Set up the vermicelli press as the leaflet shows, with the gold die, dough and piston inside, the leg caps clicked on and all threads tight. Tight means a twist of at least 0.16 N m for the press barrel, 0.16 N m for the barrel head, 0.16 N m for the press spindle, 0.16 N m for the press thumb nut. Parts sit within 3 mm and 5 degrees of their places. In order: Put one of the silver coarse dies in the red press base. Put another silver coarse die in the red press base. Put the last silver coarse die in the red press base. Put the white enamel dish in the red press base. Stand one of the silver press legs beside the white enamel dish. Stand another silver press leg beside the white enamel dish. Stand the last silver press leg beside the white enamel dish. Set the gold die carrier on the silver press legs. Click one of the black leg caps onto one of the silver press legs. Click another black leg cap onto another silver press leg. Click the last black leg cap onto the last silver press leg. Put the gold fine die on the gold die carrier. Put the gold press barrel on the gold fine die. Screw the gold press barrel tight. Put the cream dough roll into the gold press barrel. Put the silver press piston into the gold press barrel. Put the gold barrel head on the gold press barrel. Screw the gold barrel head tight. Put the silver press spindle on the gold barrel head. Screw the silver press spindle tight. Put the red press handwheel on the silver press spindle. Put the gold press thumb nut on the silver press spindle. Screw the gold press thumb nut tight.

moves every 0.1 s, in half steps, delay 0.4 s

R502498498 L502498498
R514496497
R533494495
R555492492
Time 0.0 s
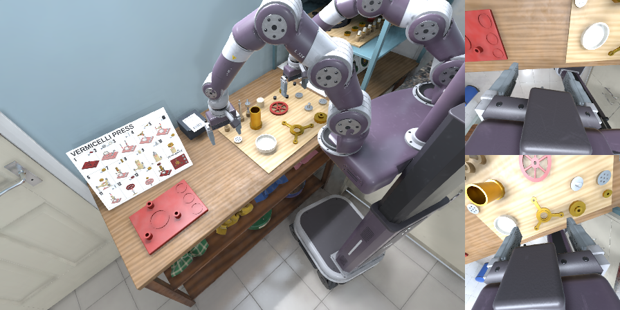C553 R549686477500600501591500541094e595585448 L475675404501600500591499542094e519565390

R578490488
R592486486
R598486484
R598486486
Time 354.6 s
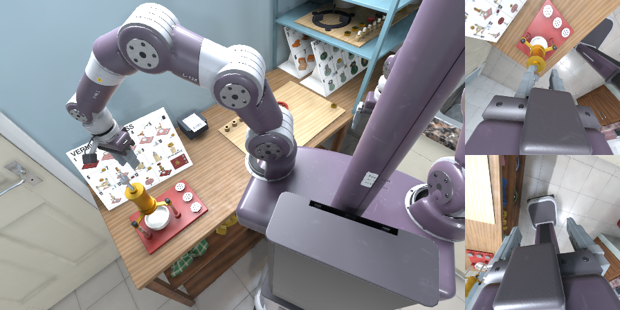C553 R598664391501600500590500457094e597548354 L407650363501600499596499472033e462552355

L534536536490466499496
L537536534490466499500
L535536534492466499500
L537536534492466497500
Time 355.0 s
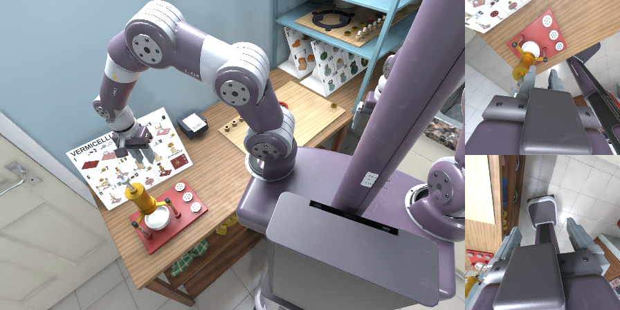C553 R598664391500600501590500457094e597548354 L415659372501600495600499499029e463554361

L537536534492466497496
L536536536490466497500
L536536536490466497500
L537536534492466495500
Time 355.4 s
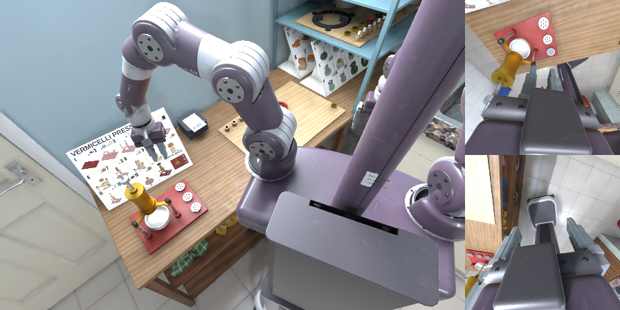C553 R598665391500600500590500457094e597548354 L422667380504599488597499525025e462559369

L537536534494466495496
L536536536494466495500
L537534534493466493500
L531530529495472493500
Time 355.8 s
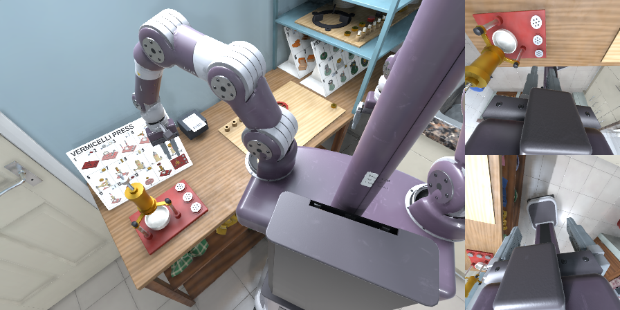C553 R598665391500600500590500457094e597548354 L431677389512597481586500552021e460565377

L526522523498478496500
L515510512500488498500
hold
hold
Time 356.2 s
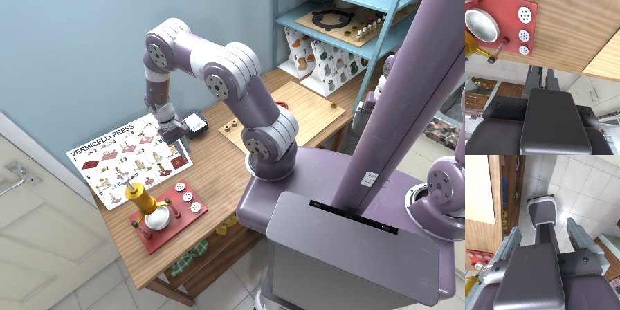C553 R598665391500600501590500457094e597548354 L438684396520596479572500569017e459573384

hold
hold
hold
L500500498
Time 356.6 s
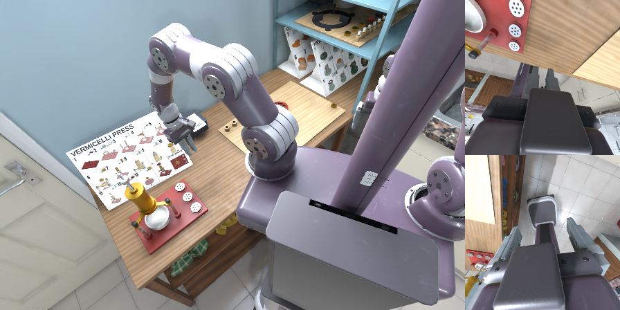C553 R598665391500600500590500457094e597548354 L440686398522595480567500575017e459574385

hold
L500498496
hold
L500498498
hold
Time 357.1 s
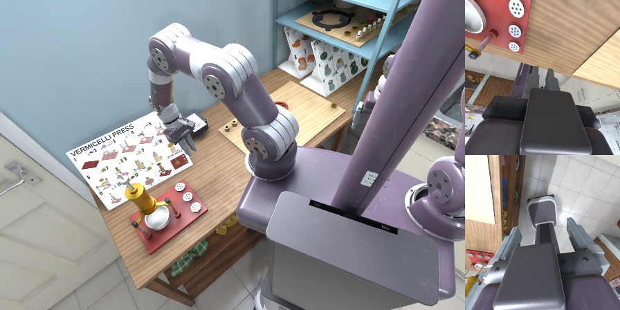C553 R598665391500600500590500457094e597548354 L440686398522595480567500575017e459574385

B502499500
B509495500
B519490500
B529485500
B537480500
B545476500
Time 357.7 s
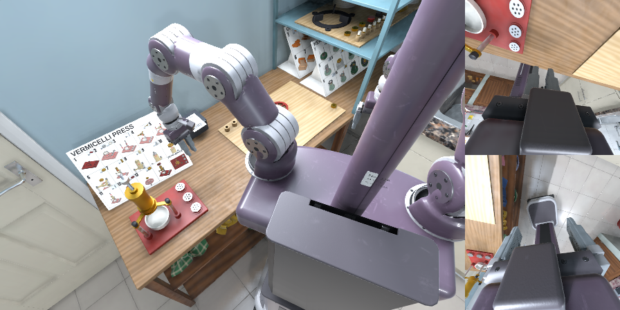C553 R599664391501600501590500457094e598548355 L441686399523595480567499575017e460574386

B551473500
L502498500 B554471500
B557469500
B558469500
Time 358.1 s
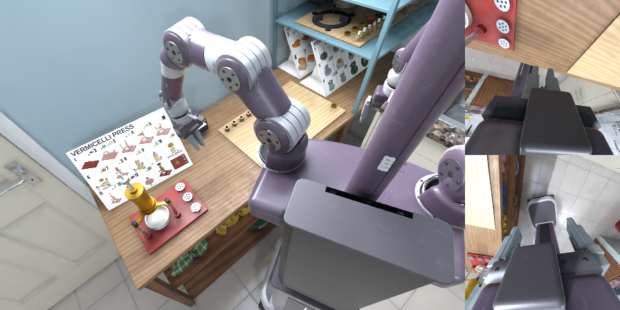C553 R611664400501600501590500457094e613549366 L453686407523595480567500575017e475574397

B556470500
B554471499
B549474499
B541478500
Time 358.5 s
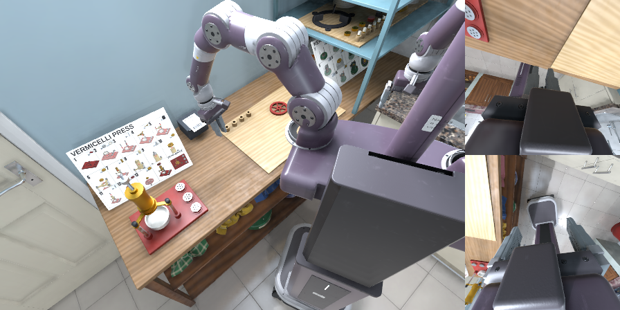C553 R636665419500600500590500457094e635548383 L478686426522595480567500575017e497574414

B534482500
B525487500
B515492500
B506496500
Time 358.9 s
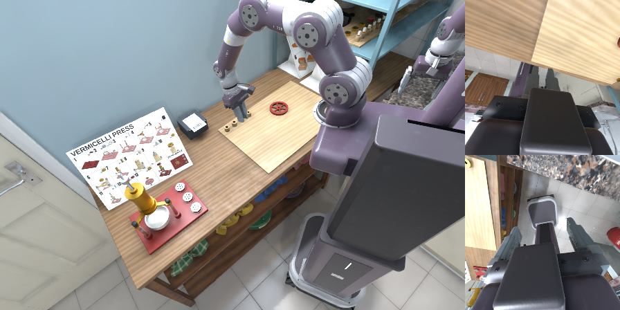C553 R654665433500600500590500457094e654548397 L496686440522595480567500574017e516574428

hold
hold
hold
hold
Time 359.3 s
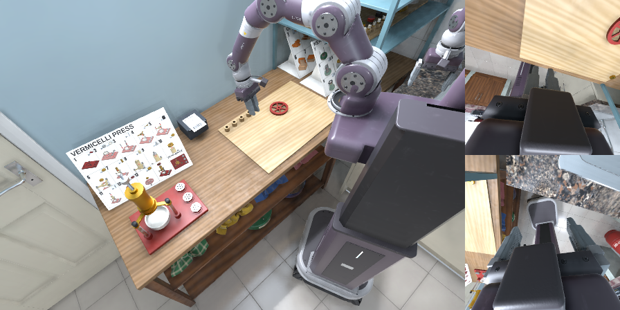C553 R663665439500600500590500457094e661548402 L505686446522595480567500574017e523574433

hold
hold
hold
hold
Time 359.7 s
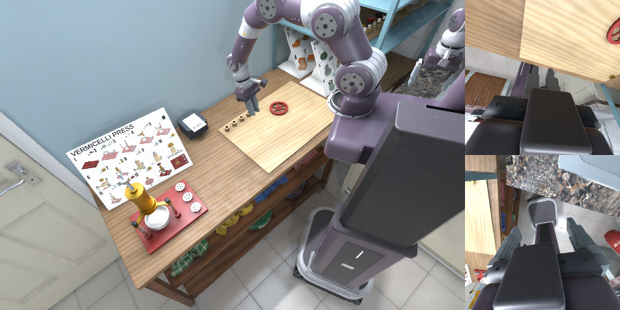C553 R662664439500600500590500457094e661549402 L504686446522595480567500574017e523574433

L511508509498490498500
L524516521498480496500
L533524532496472496500
L536528536496468496500
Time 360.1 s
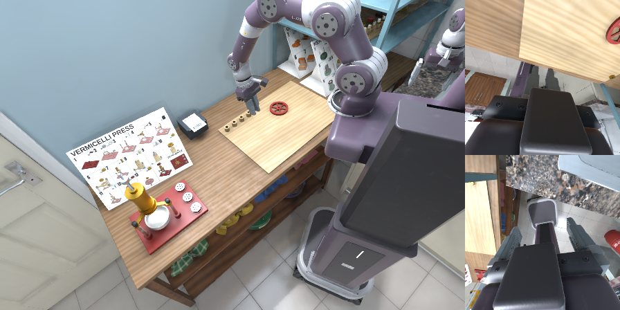C553 R662665439500600500590500457094e661549402 L504686446522595480567500574017e523574433

L538528538499466494500
L538528538499464492500
L538530538499464492500
L536530538499466494500
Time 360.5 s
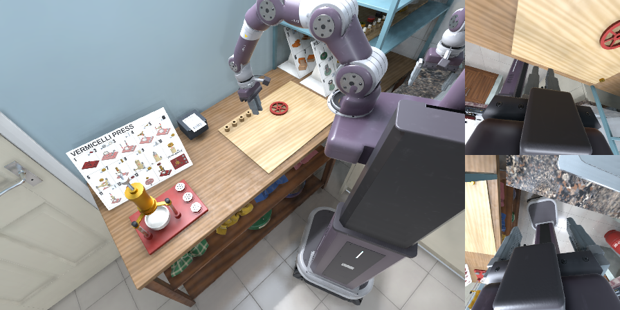C553 R662665439500600500590500457094e661548402 L511691453529594482551501586017e523580438

L536528540501466494500
L538528540501464492500
L538528538501464492500
L536528540503464492500
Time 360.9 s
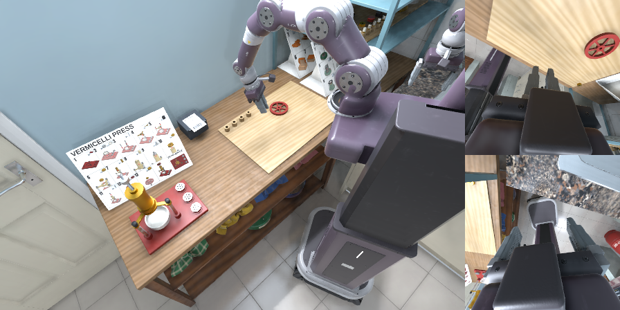C553 R662665439500600500590500457094e661548402 L519698461538592489527501596017e524587442

L534528540503466492500
L536530540503466492500
L536528542503464494500
L534528542503464494500
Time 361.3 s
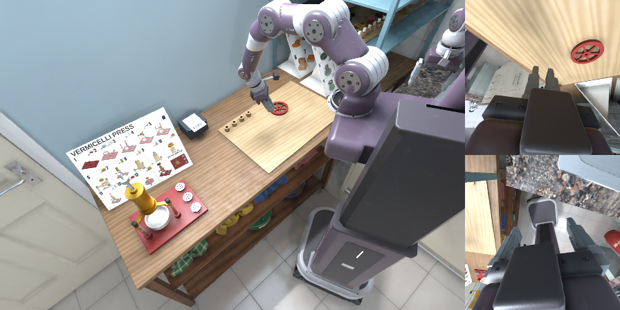C553 R662665439500600500590500457094e661548402 L526704469544590497504501600017e525593446

L536528540505464492500
L534528542507464493500
L532530540507464493500
L532532540505464494500
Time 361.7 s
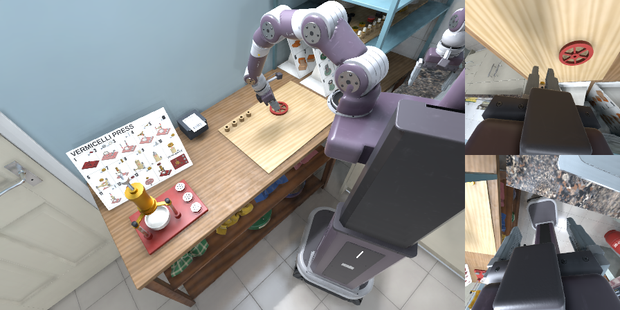C553 R662665439500600500590500457094e661548402 L534712480548587511475501597017e527600449

L530534537505466494500
L527534535507466495500
L519532526506476497500
L513528513504486498500
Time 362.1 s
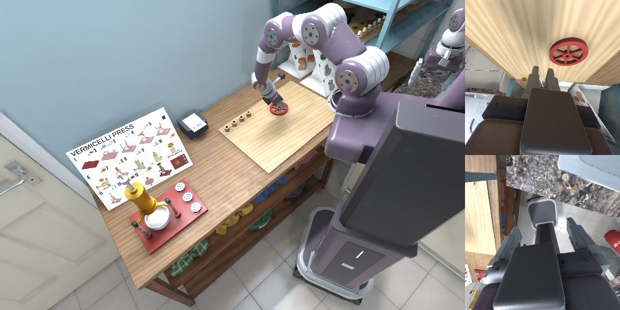C553 R662665439500600500590500457094e661548402 L541718488548585524453501588017e531607452

L508516505
L502504500
hold
hold
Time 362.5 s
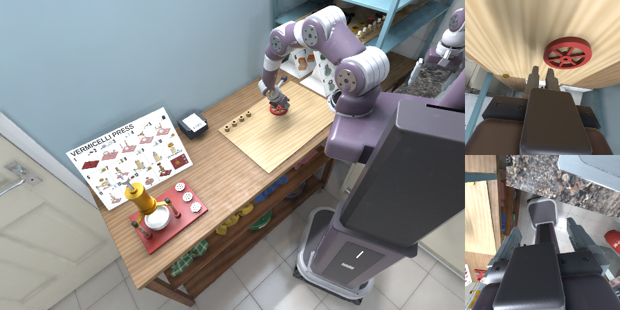C553 R662665439500600500590500457094e661548402 L546727495544582536436501577017e535615453

L498514498
L496532496
L496534496502502500500
L498526498
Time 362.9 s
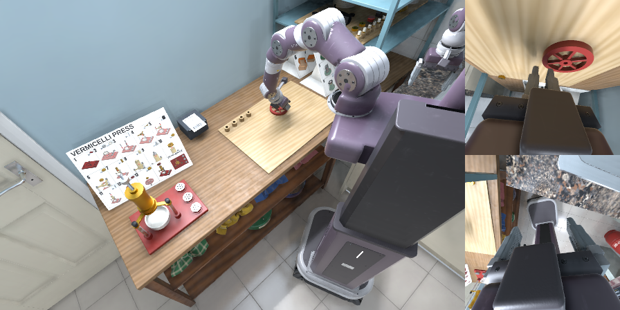C553 R662665439500600500590500457094e661548402 L546728495544582537435500576017e535616453

L500514496
hold
L500498498500498502483
hold
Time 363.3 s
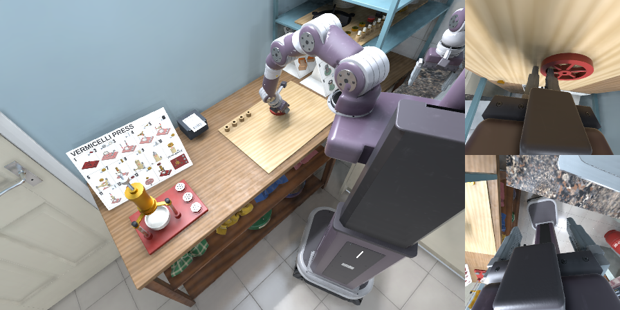C553 R662665439500600500590500457094e661548402 L546735495544582537436500577017e534623452

L502498498500500500500
hold
hold
hold
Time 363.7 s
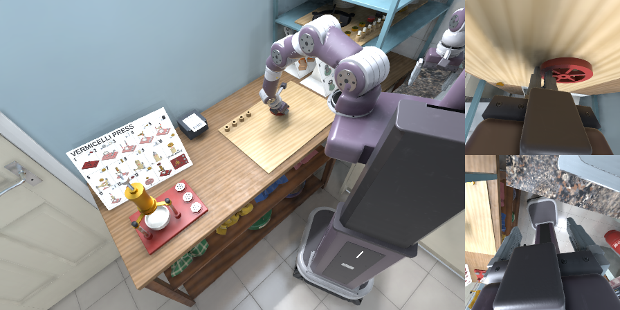C553 R663665439500600500590500457094e661548402 L546735495544582537435499576011e534623452

L499480494
L493460487500496500500
L479440472500488500500
L465428452500480500500
L454426437500476500500
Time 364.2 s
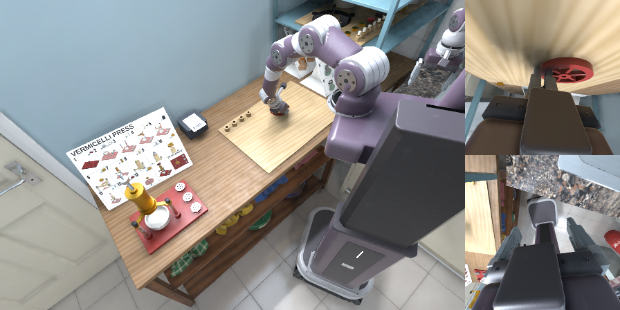C553 R662665439500600500590500457094e661549402 L546735495544582537436500577011e534622452

L449432428500476500500
L447436428500478498500
L447438428500478498500
L447438428500476500500
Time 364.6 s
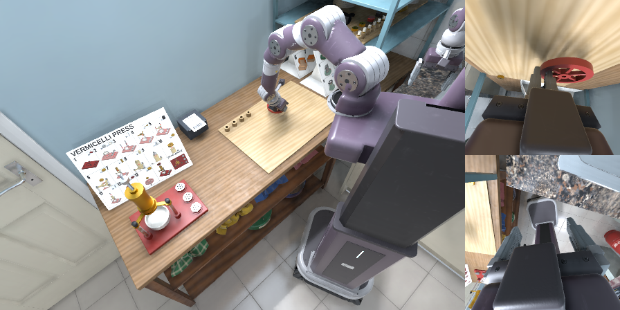C553 R662665439500600500590500457094e661548402 L540722488539582542427499569011e530606445

L447438426498476500500
L447438426498476500500
L445438426500476500500
L447440428500476500500
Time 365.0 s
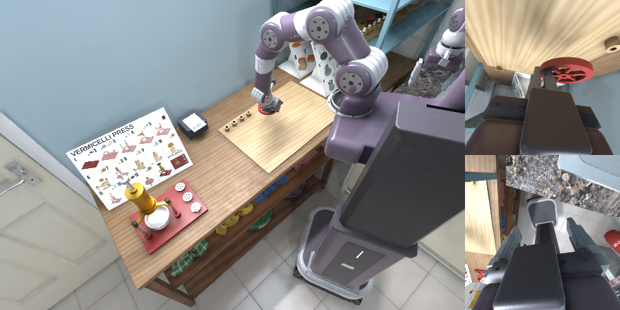C553 R662665439500600500590500457094e661549402 L526707471530582550415499552011e523593431

L451444433500478500500
L463456448500484500500
L475470465500490500500
L488484483
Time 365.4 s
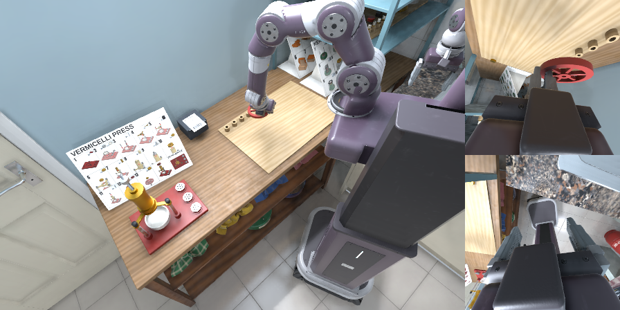C553 R662665439500600500590500457094e661549402 L516695457521582553407499538011e520580416

hold
hold
hold
hold
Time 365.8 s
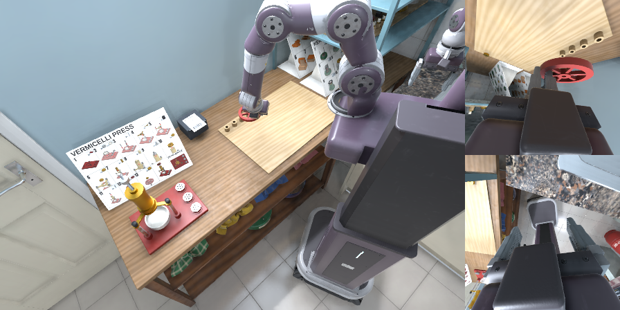C553 R662664439500600500590500457094e661549402 L509687447516582555404500527011e520574409

B494503500
B485508500
B474513499
B465518499
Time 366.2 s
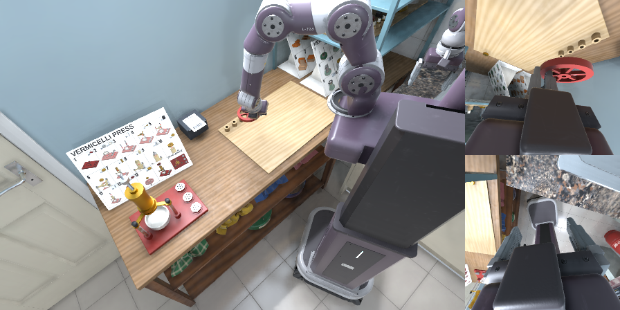C553 R662665439500600500590500457094e661548402 L509687447516582555404500528011e520574409

B456522500
B449526500
B445528499
B443529499
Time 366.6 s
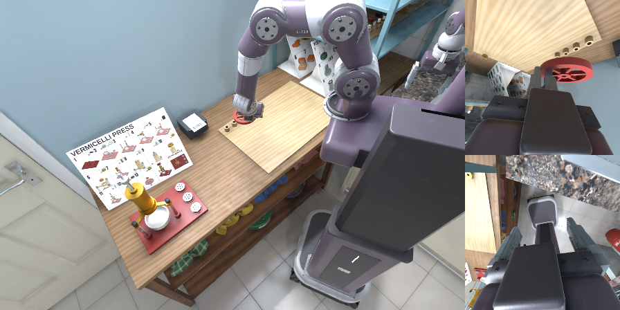C553 R654665432500600500590500457094e652548394 L500687441516582555404500528011e510574402

B443529499
B445528499
B449526500
B455523500
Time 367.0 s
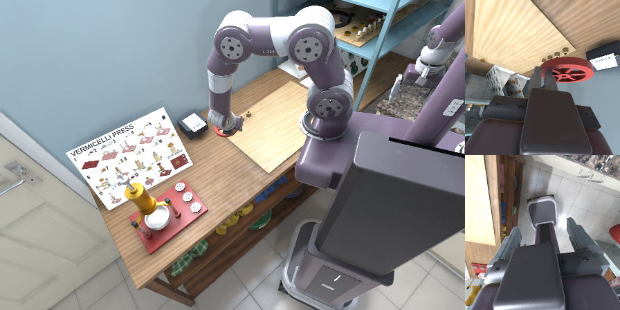C553 R630664413500600500590500457094e631548379 L476688422516582555404500528011e490574386

B463519500
B472515500
B482509499
B493504499
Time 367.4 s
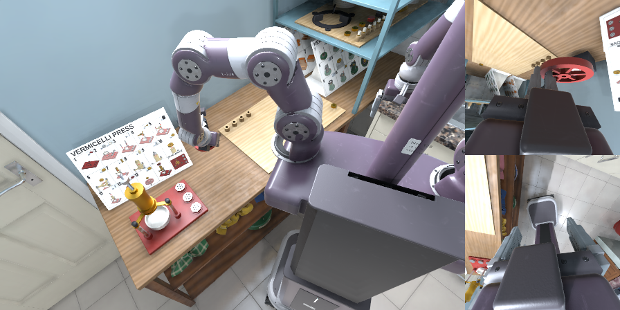C553 R612664399501600501590500457094e612548363 L458687409516582555404500528011e470574371

hold
hold
hold
hold
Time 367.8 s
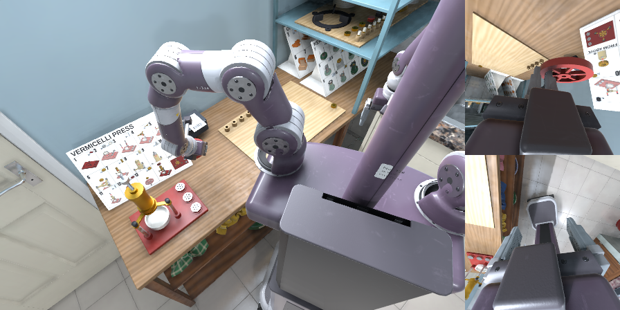C553 R605664393501600501590500457094e604549357 L451688403516582555404500528011e463574365

hold
hold
hold
hold
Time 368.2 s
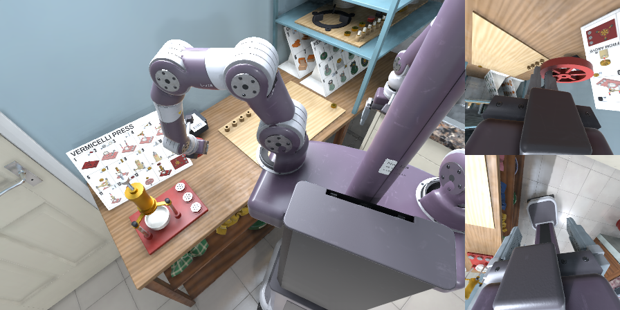C553 R605665394500600500590500457094e604548358 L452687404516582555404500528011e462574365

hold
L498478496500496500500
L493458489500490500500
L480442476502480500500
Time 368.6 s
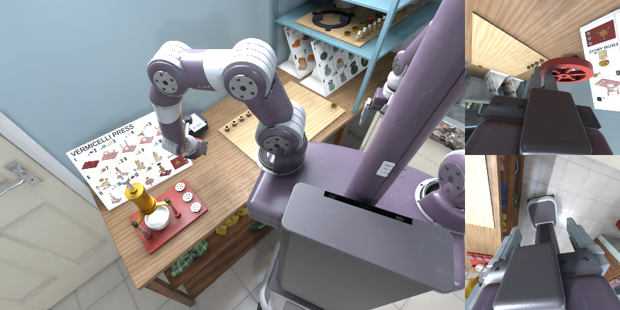C553 R605665394500600500590500457094e604548358 L452687404516582555404500528011e462574365

L468432462502470500500
L461432454500464500500
L457438451500464500500
L453442449500464500500
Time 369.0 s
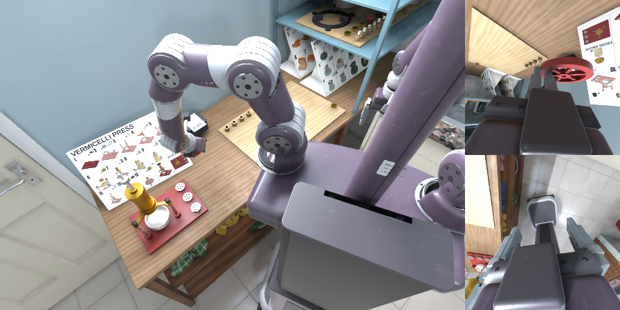C553 R605665394501600500590500457094e604549358 L449680401511582557402500520011e466568362

L451442447500462500500
L453442447500462500500
L455442445500462500500
L453442445500462502500
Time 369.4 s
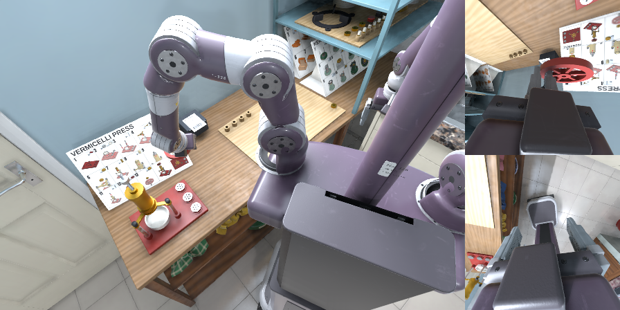C553 R605665394500600500590500457094e604549358 L440667391496582558400500492011e472557354

L452442445500464502500
L452444443500464500500
L450446440500462500500
L450456438500462502500
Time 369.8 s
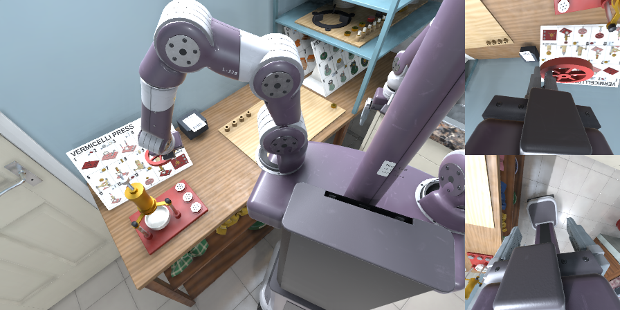C553 R605665394500600500590500457094e604549358 L428653378477582553408500461011e479549349

L454470441500466502500
L466490456500478500500
L481508474498490500500
L491510489498496502500
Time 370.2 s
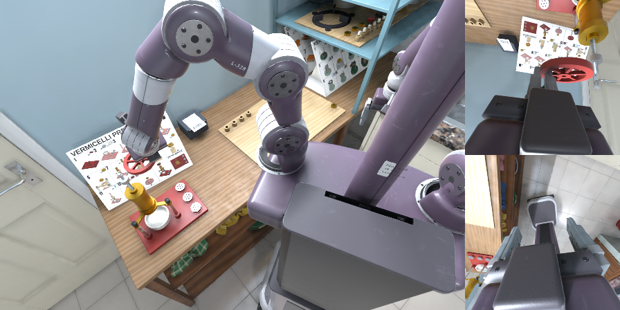C553 R605664394500600500590500457094e604549358 L418644367465582546420500440011e483544346

hold
hold
hold
hold
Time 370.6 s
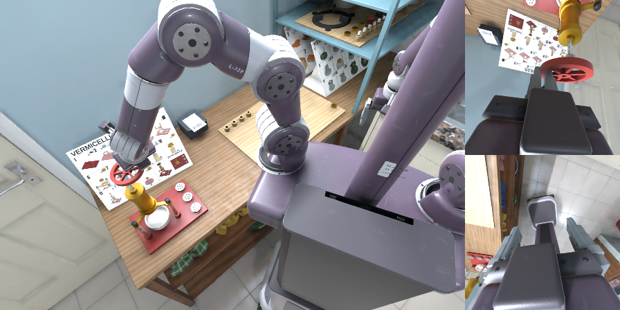C553 R605664394500600500590500457094e604549358 L413644361461582542427500432011e480545344

hold
L496498500
L492498499
L492498499
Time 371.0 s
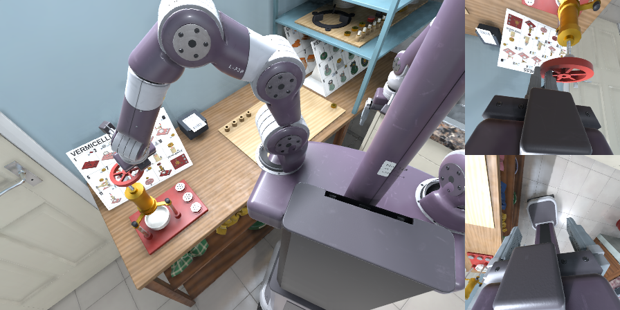C553 R605664394500600501590500457094e604549358 L413644361461582542427500432011e481545344

L492498499
L492498499500500502500
L492498501
L492498501
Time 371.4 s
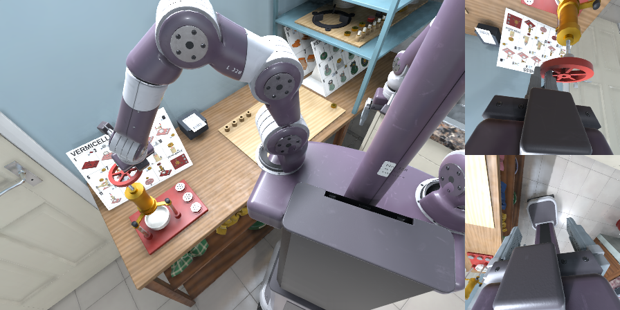C553 R605664394500600500590500457094e604549358 L411645361461582542427500432011e479545344

L490498499500500502500
L490498499
L492498499
L492498501
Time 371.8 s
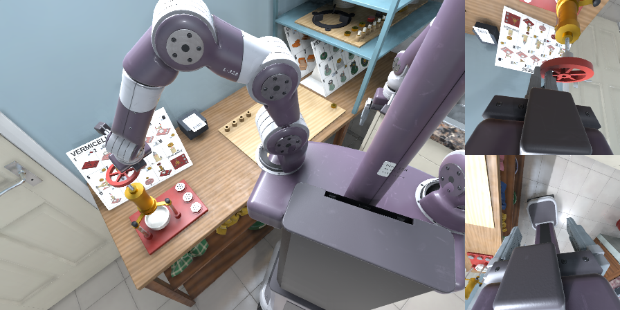C553 R605664394500600501590500457094e604549358 L409645361461582542427500432011e478546344

L492498501500498502500
L494500499
L496502500502500502500
L498504500
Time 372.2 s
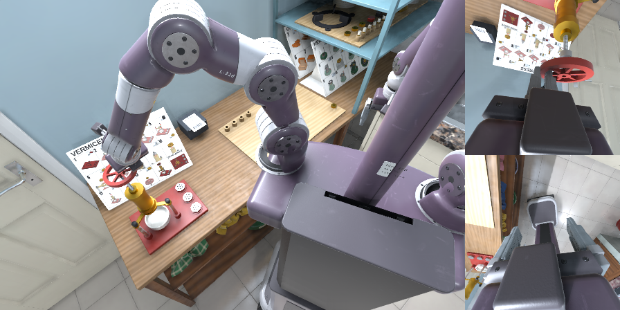C553 R605664394500600501590500457094e604549358 L406645361460582542427499432011e476547344

L500506498
L502508498
L502508498
L502508500
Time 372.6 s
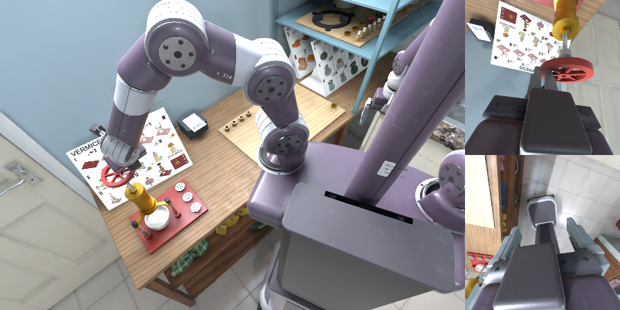C553 R605664394500600500590500457094e604549358 L405646362459581542427499431011e474548344

L502508500
L502508498
L502506498
L504506498
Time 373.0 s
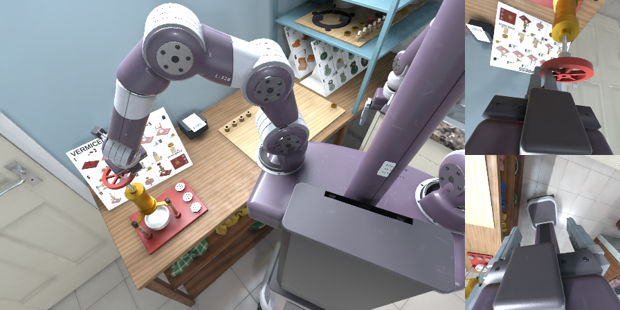C553 R605664394500600501590500457094e604548358 L405649362459581542427499431011e473550343

L504508500
L502508500
L502508498
L502508498
